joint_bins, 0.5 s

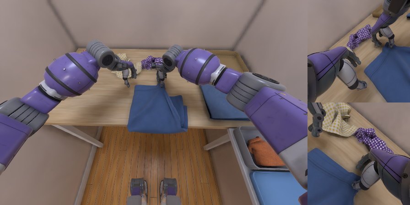R joints 87 19 -75 68 51 -64 42, 607 -41 829, -22 3 -98, 96 17 -21, 41, tips 15 19 125, 24 75 125, 6 74 125, -10 40 66. L joints 73 37 -51 96 48 -71 30, 564 121 888, -11 -7 -99, -95 29 9, 56, tips 15 -12 124, 24 -82 125, 6 -82 125, -10 -40 66. Torso joints 443. Base. Head 0 57. Camera 151 0 1313, 54 0 -84, 0 -100 0

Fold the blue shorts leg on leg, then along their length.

125 127 128 124 127 132 126 104 128 129 128 128 126 128 128 127 128 128 128 128 128 128 128 128 128 128 128 148 128 128 128 128 128 128 128 128 128 128 128 128 128 128 128 128 128 128
